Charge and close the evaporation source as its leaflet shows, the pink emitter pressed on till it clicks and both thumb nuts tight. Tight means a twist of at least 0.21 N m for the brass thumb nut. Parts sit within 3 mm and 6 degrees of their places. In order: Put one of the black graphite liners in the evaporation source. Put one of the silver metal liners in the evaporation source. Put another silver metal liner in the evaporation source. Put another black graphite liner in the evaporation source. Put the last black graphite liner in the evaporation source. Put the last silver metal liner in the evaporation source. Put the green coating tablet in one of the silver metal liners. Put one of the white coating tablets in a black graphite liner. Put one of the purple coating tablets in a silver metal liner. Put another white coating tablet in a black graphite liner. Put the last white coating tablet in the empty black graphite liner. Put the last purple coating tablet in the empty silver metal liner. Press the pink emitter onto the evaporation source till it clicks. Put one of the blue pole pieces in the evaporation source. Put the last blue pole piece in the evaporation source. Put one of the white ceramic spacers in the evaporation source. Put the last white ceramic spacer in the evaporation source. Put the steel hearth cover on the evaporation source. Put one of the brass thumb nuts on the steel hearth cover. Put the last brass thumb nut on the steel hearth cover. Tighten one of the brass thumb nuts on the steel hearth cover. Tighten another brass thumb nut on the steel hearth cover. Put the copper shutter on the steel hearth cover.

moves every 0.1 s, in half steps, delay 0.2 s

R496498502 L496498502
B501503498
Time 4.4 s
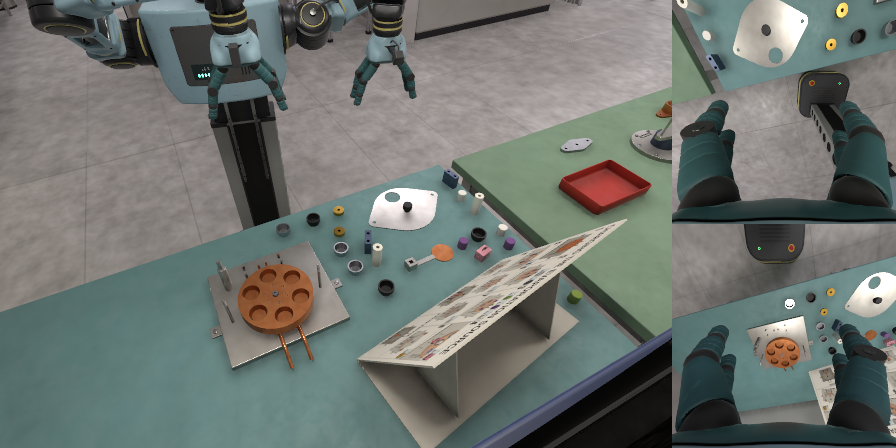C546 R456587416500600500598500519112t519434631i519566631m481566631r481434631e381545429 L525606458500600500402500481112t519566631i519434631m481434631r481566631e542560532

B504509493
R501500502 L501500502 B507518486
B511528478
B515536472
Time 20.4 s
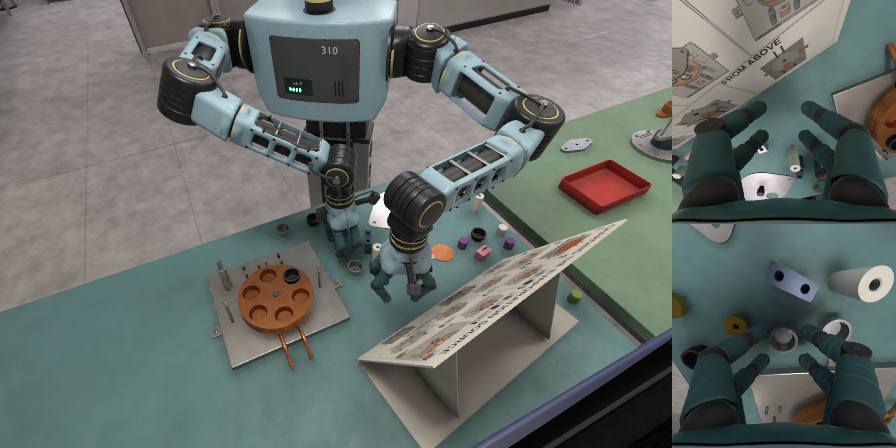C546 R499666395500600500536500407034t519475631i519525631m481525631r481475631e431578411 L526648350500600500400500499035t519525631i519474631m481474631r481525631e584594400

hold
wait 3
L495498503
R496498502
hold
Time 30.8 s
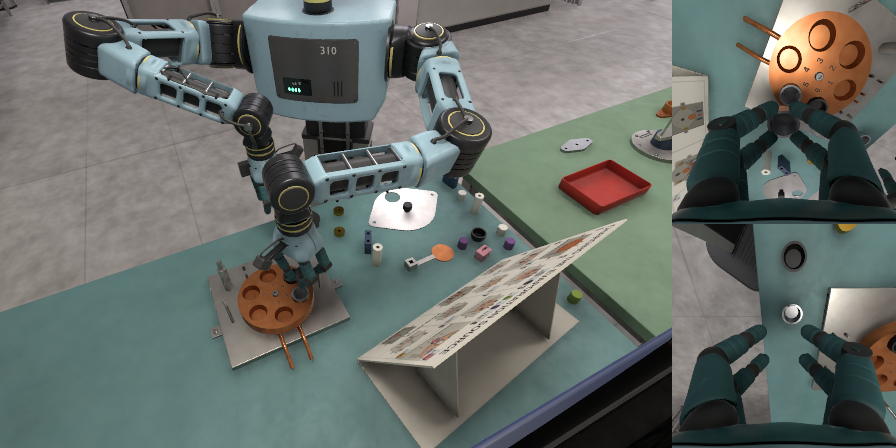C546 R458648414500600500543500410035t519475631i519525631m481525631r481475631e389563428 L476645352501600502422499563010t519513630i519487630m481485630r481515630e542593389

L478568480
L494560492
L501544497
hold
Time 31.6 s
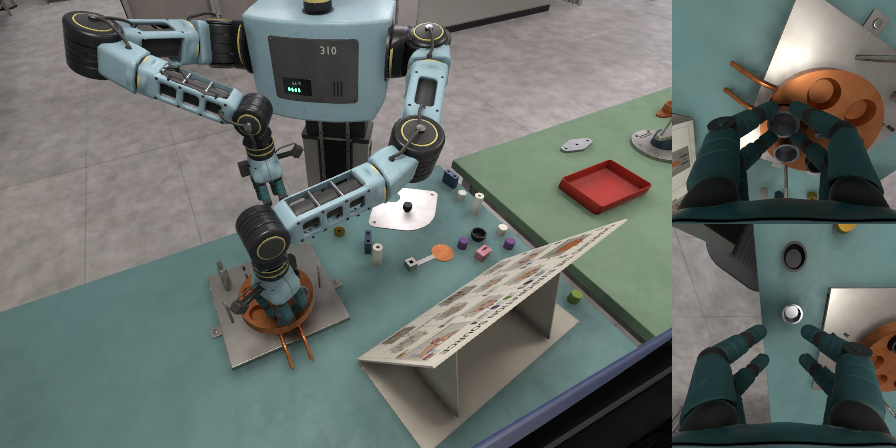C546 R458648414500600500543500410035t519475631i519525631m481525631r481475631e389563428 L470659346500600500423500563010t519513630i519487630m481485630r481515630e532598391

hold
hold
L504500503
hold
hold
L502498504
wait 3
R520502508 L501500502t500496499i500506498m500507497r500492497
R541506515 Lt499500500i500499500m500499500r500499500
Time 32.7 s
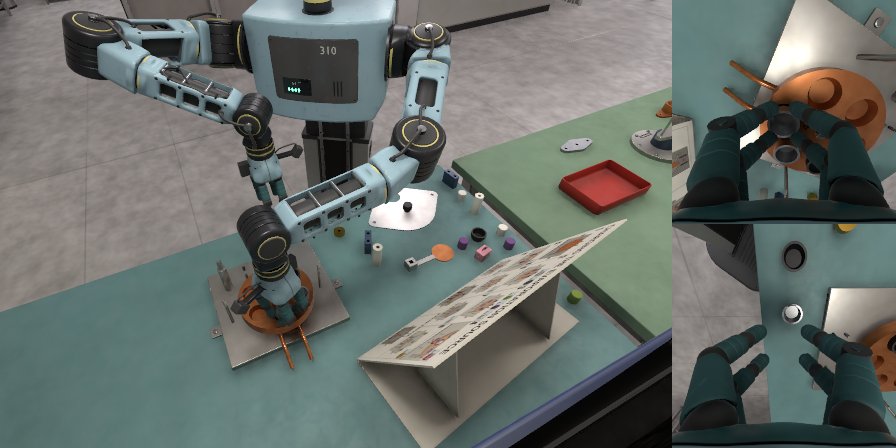C546 R458648414500600500543500410035t519475631i519525631m481525631r481475631e389563428 L470659347500600500422500563010t519513630i519487630m481485630r481515630e533598391

R569524521 Lt500502500i500498500m500498500r500502500
R587542525 Lt500504500i500497500m500496500r500504500
R596562530e601534437 L504498503t500510500i500492500m500491500r500509500
R591572530e602540446 L504492503t500511500i500490500m500490500r500510500
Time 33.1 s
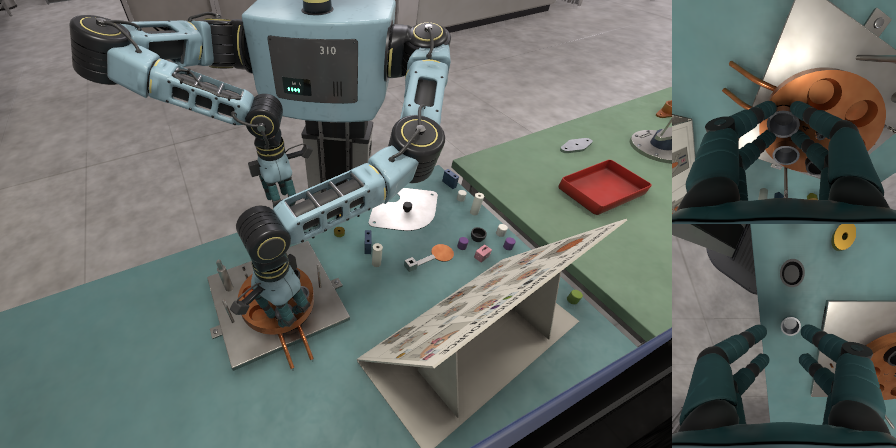C546 R466652417499600500543501410035t519475631i519525631m481525631r481475631e398565422 L470659347500600500422500563015t519515630i519484630m481482630r481517631e533598391

R574572525 L507470505t500507500m500494500r500507500
R552562518 L517446511i500496500r500503500
R529542512 L545432526t500501501m500500501
L575434542500498500500
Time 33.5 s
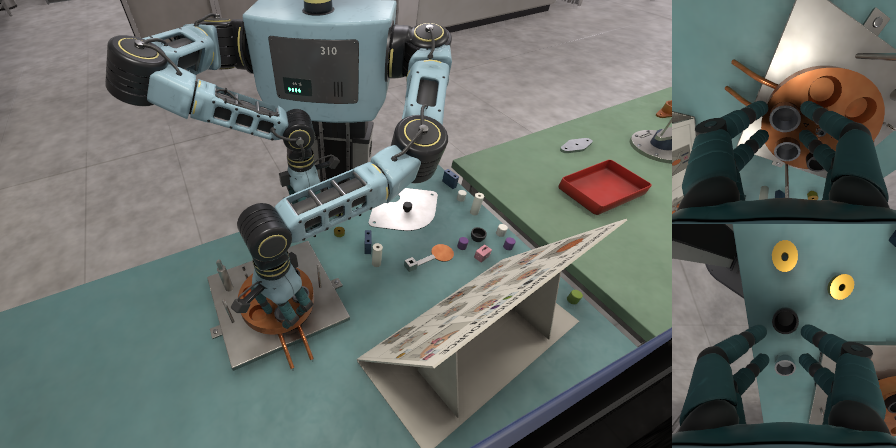C546 R479663420499600501543501410035t519475631i519525631m481525631r481475631e413571414 L471656347500600500422500563034t519525630i519475631m481474630r481526631e535597390

L602450554
L617466562502498499500
L626484566504496498500
L627496568
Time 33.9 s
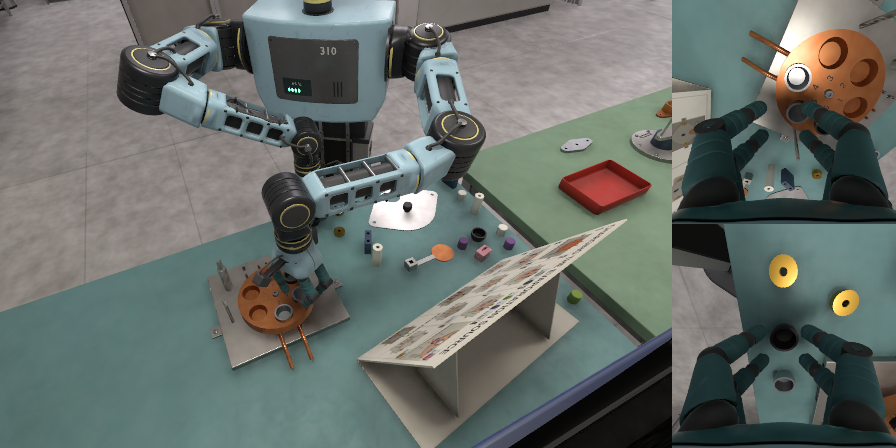C546 R480666421500600500543500410035t519475631i519525631m481525631r481475631e415573413 L485647354499600499422500563035t519526631i519474631m481474631r481526631e554595389

L628504570i500500501
L628508570504498498500
L628510570502496499500
L626512571
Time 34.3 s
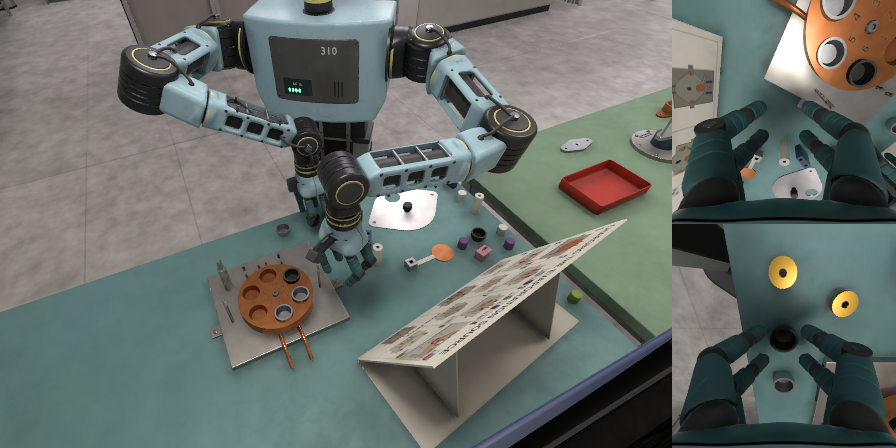C546 R481666421500600500543500410035t519475631i519525631m481525631r481475631e415573413 L505647364499600499421500561035t519526631i519474631m481474631r481526631e576595396

L625510569
L625510569504498498500
L625510569504496498500
L626512571
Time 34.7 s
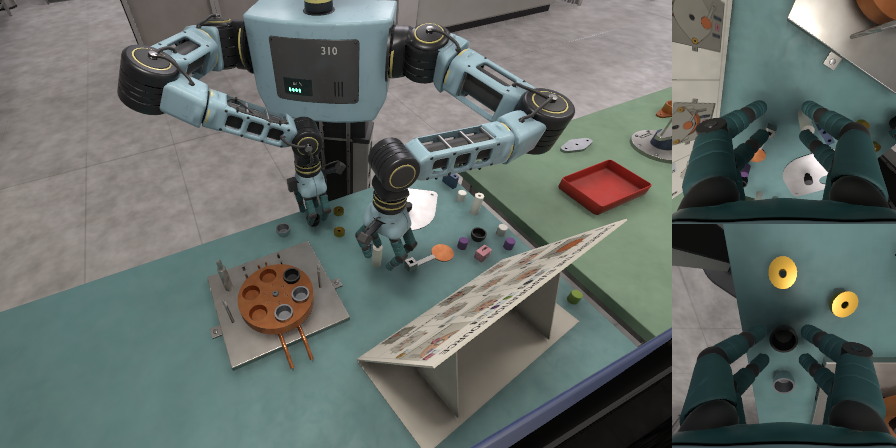C546 R481666421500600500543500410035t519475631i519525631m481525631r481475631e415573413 L526649375499600499420500560035t519526631i519474631m481474631r481526631e595593409

L626512571
L625512569501496497500
L625512569
L625514569
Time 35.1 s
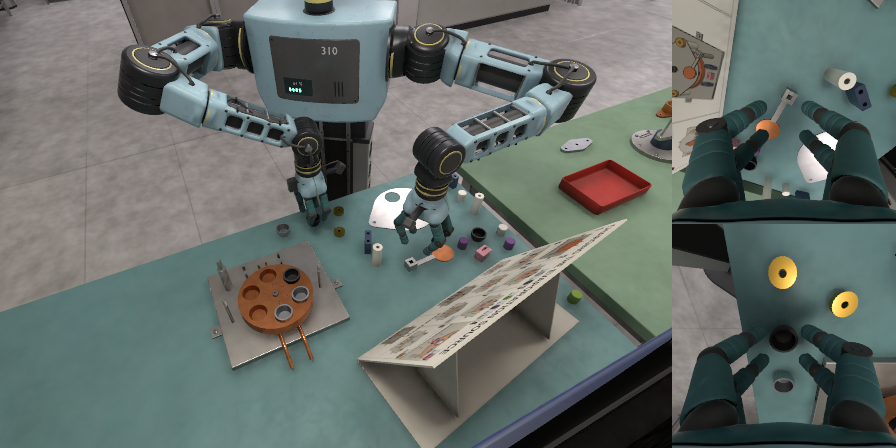C546 R481666421500600500543500410035t519475631i519525631m481525631r481475631e414573413 L546651386499600499419500559035t519526631i519474631m481474631r481526631e609587429

L625518569502498499500
L622524568502496499500e511442631
L618536563e500450614
L607548560e493458591
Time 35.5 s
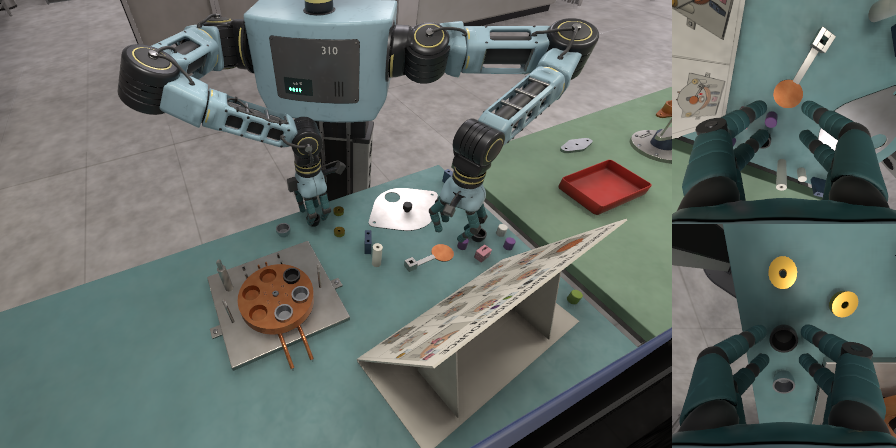C546 R481666421500600500543500410035t519475631i519525631m481525631r481475631e414573413 L569655398499600500418500557035t519526631i519474631m481474631r481526631e615577452

L583558548e493474557
L558558534
L531542520
L514522511
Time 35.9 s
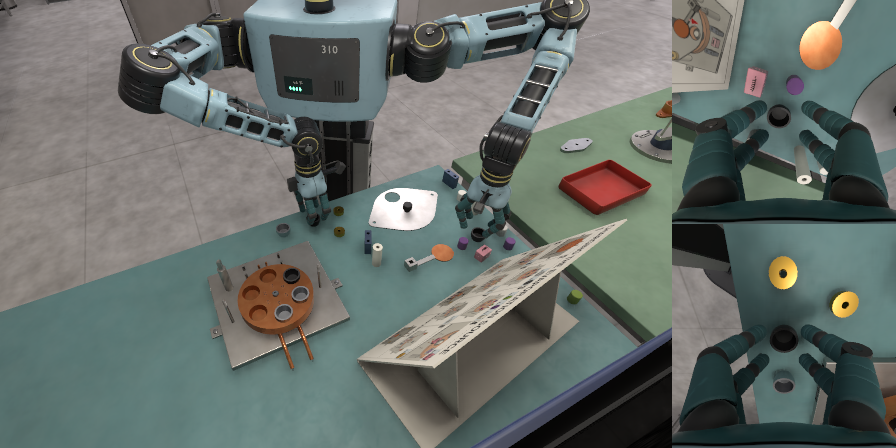C546 R481666421500600500543500410035t519475631i519525631m481525631r481475631e414573413 L581663404499600500417499556035t519526631i519474631m481474631r481526631e614572464

hold
hold
hold
hold
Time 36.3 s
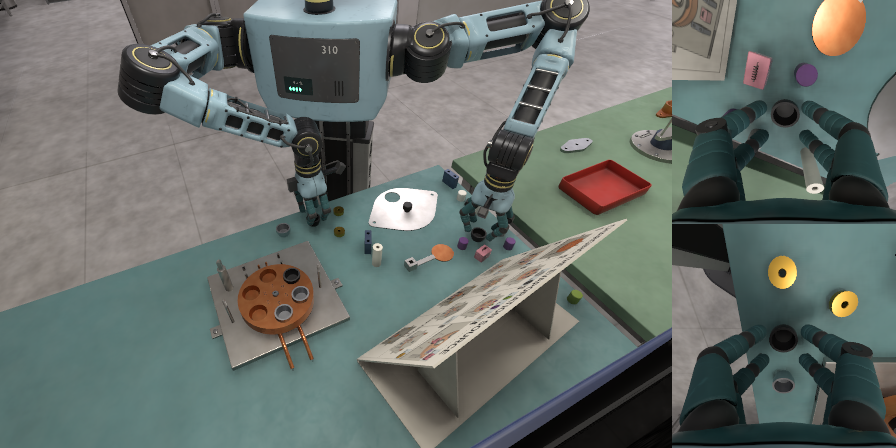C546 R481666421500600500543500410035t519475631i519525631m481525631r481475631e414573413 L583666405500600500417500556035t519526631i519474631m481474631r481526631e614572464

hold
L496498500
hold
L496498500
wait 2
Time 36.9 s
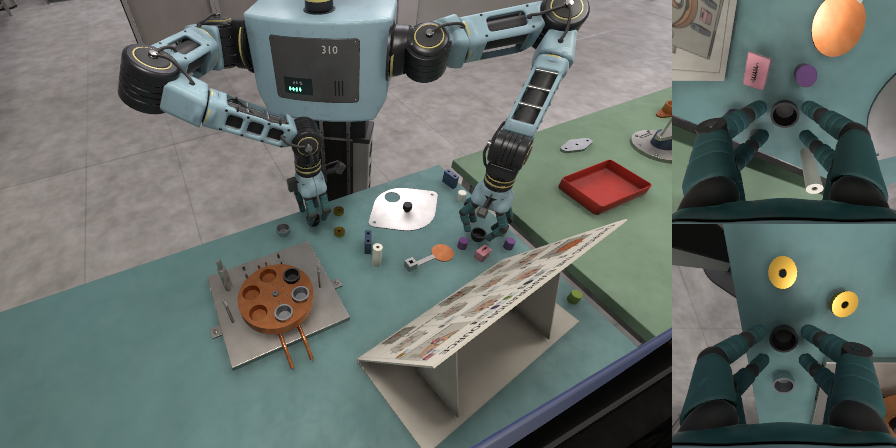C546 R481666421500600500543500410035t519475631i519525631m481525631r481475631e415573413 L583666405500600500417500556035t519526631i519474631m481474631r481526631e614572464

hold
R499518503t500511500i500489500m500489500r500511500 L496516502t500488500i500512500m500512500r500489501
R499534503499498498500t500502500i500495499m500496499r500505499 L496532502500498500500
R499532503t500503500i500496500m500497500r500504500 L496530502t500498499i500504499m500504499r500498499
Rt500505500i500495500m500495500r500506500 L499518503t500494498i500510497m500509497r500491497
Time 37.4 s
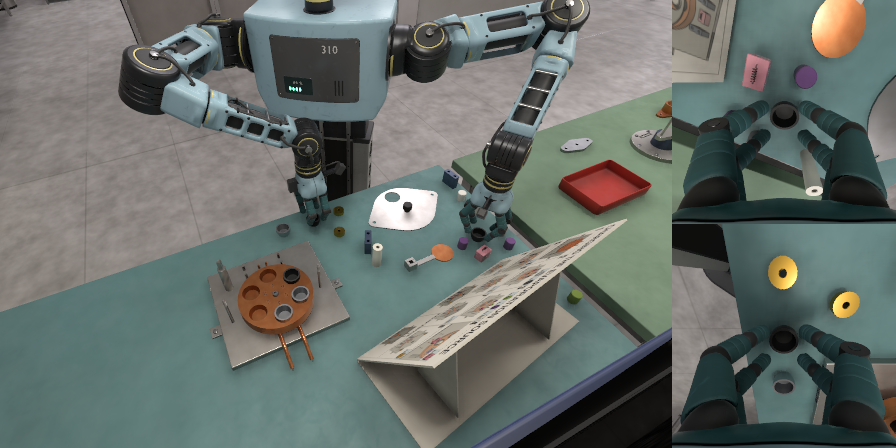C546 R481668421500600500543500410023t519481631i519520631m481520631r481480631e415575413 L583668405500600500417500556019t519517632i519482632m481482632r481519632e614572462

Rt500505500i500496500m500496500r500505500 Lt500497499i500504499m500504499r500495499
R497502504t500505500i500495500m500496500 Lt500492498i500510497m500510497r500489497
Rt500501499i500497499m500497499r500504498 Lt500490497i500514495m500515495r500485495
Rt500504498i500491497m500492497r500510496 Lt500489496i500517493m500517493r500483493
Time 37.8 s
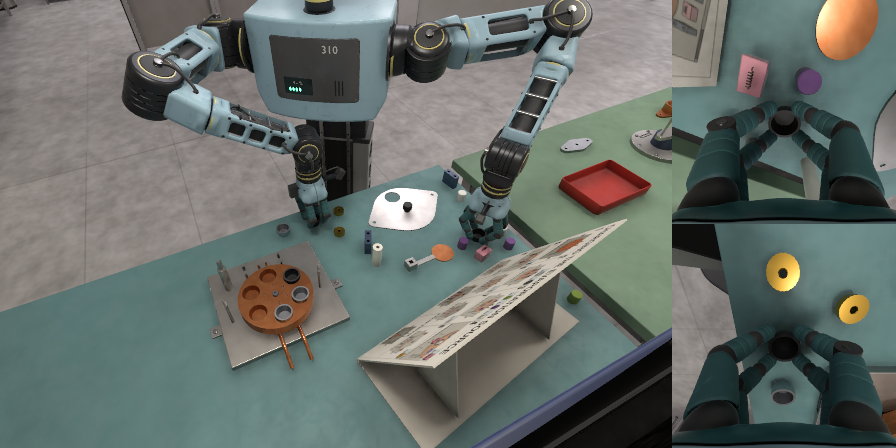C546 R481670421500600500544500410016t519484631i519517631m481517631r481484631e415576413 L583670405500600500417500556013t519515630i519485631m481485631r481516631e614573461

R498500501t499508497i500485494m500486495r500515494
Rt499508497i500485494m500486495r500515494 Lt499493497i500512495m500512495r500488495
Rm500489495 Lt499494498i500511496m500511496r500489496
Ri500489495 Li500510496m500510496r500490496
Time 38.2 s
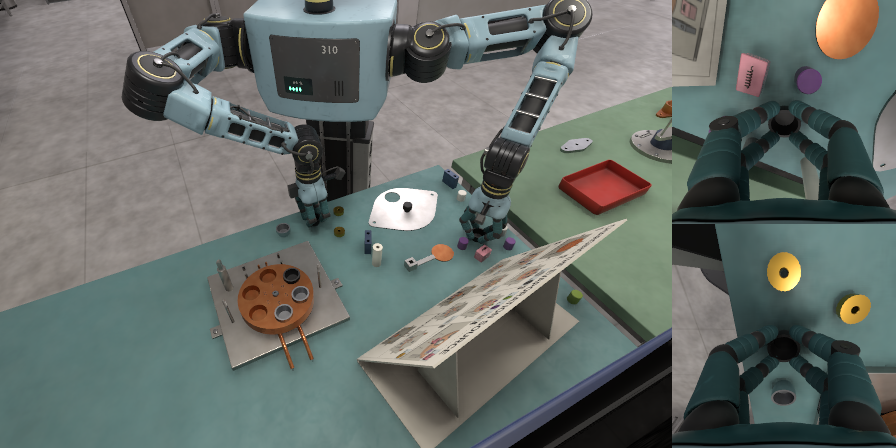C546 R481671421500600500544500410009t519487630i519512630m481513630r481487630e415576413 L583670405500600500417500556008t520512630i519488630m481488630r481514630e614573461

R497486499498502501500 Lt499495498i500509496m500509496
R497462495r500511495 Lr500491496
R489440474500506500500 Li500508497m500508497r500491497
R480426443500512500500
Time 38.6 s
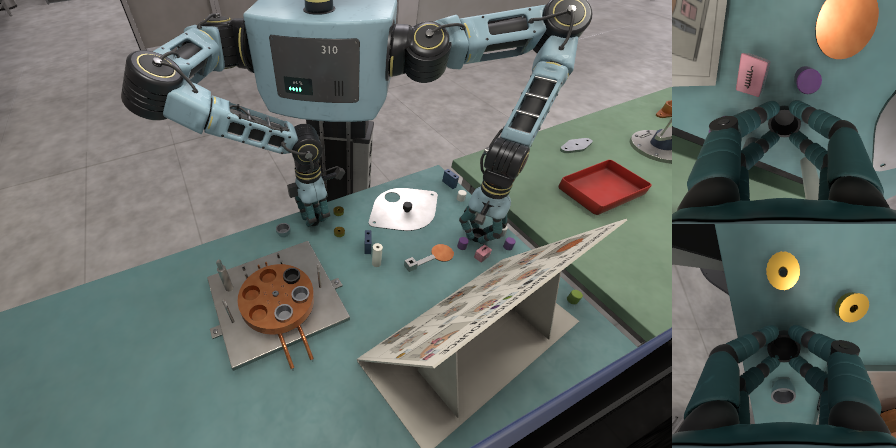C546 R480668421500600499543499410009t519487630i519513630m481513629r481488630e415575413 L583670405500600500417500556009t520513630i519488630m481487630r481514630e614573461

R467428409500518500500 Li500509496m500509496r500490496
R462438385500522500500e458474519 Li500510496m500510496
R456454370500524500500e467488515
R455468364500524500500e479500508
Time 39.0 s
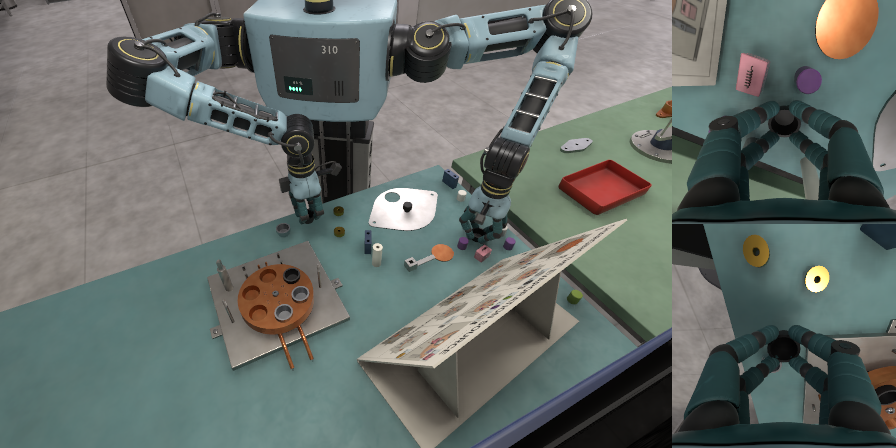C546 R477657408500600500536500407009t519487630i519513630m481513629r481487630e407570416 L583670405500600500417500556009t519513630i519488630m481487630r481514630e614573461

R453478360500524500500e492508502
R451486359500524500500e503514496
R451488359498524501500
R451490359498524501500
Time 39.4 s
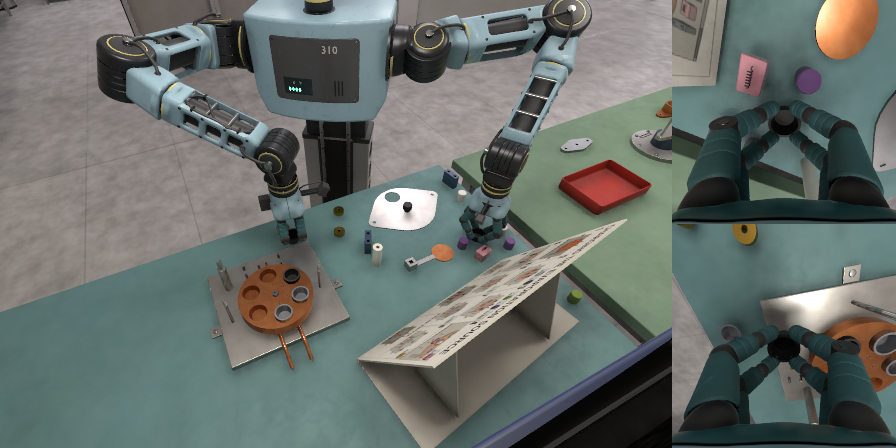C546 R469653386500600501523501403009t519487630i519513630m481513629r481487630e405570417 L583670405500600500417500556009t519513630i519488630m481487630r481514630e614573461

R453494360498524501500
R451498361498524501500
R456508374496522502500e561542478
R463522397496518502500e566542480
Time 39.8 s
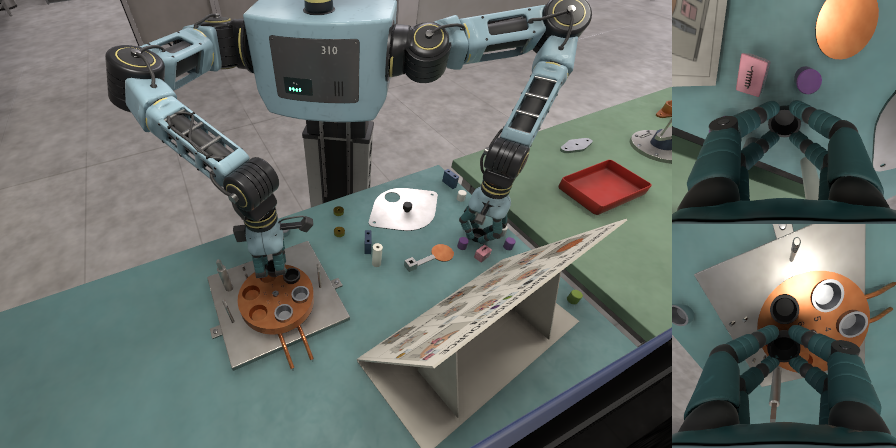C546 R461652359500600502508502400009t519487630i519513630m481513629r481487630e410575414 L583670405500600500417500556009t519513630i519488630m481487630r481514630e614573461

R475534430
R485540463
R493536486 Li501510496m501510496r501490496
Li501510496m501510496r501490496
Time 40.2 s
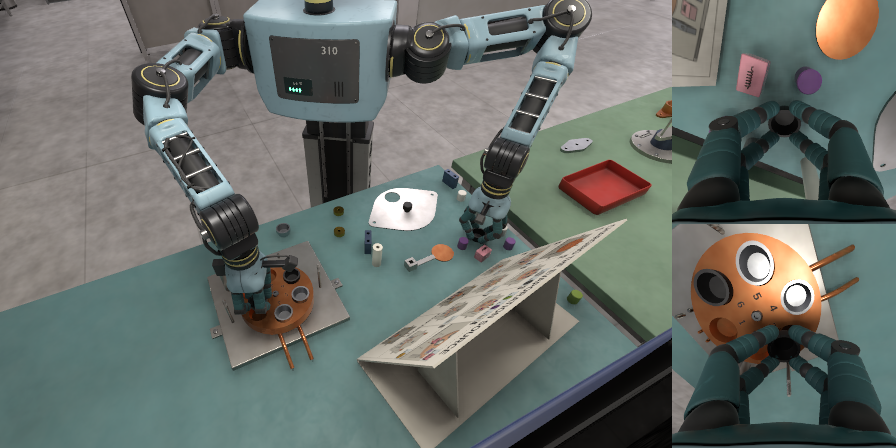C546 R457656348500600501502501400009t519487630i519513630m481513629r481487630e419582412 L583670405500600500417500556009t519513630i519488630m481487630r481514630e614573461

Li501510496m501510496r501490496
Li501510496m501510496r501490496
hold
R499500503
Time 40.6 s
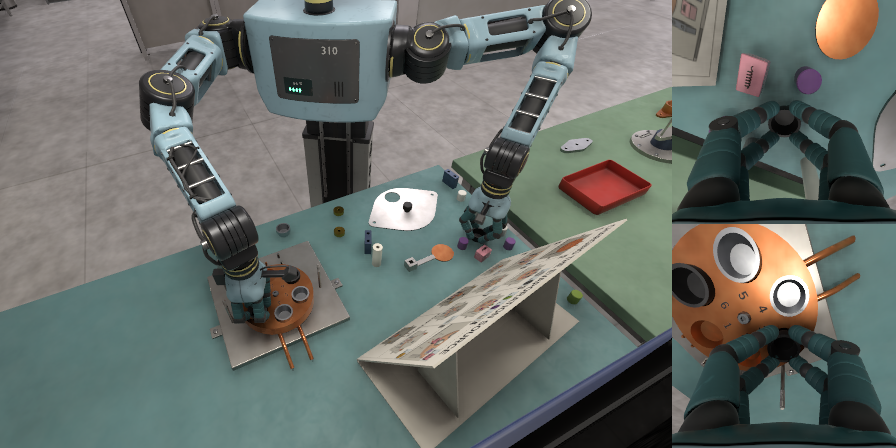C546 R457659348500600500502500400009t519487630i519513630m481513629r481487630e420584412 L583670405500600500417500556009t519513630i519488630m481487630r481514630e614573461

Rt500505498i500492497m500492497r500510496 L496496502
R499500503t500502499i500497499m500497499r500503499 L496474500500502500500
R499500503t500499500i500501500m500501500r500499500 L489448497500504500500
R499500503t500497500i500503500m500503500r500497500 L469420487499510498500i501510496m501510496r501490496
Rt500495500i500505500m500505500r500495500 L443406475500514500500i501510496m501510496r501490496
